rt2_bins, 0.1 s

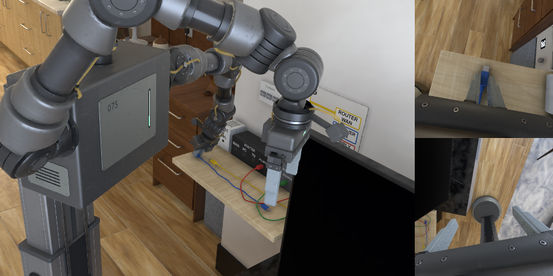R 521 -76 1331, 0 0 -100, 0 -100 0, 110. L -69 763 817, -44 23 -86, 47 88 0, 14. Base. Camera 700 -788 1781, -38 81 -46, 89 45 6

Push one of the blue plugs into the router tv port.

0 128 128 128 128 128 128 0 124 130 131 128 128 128 255 128 128 128
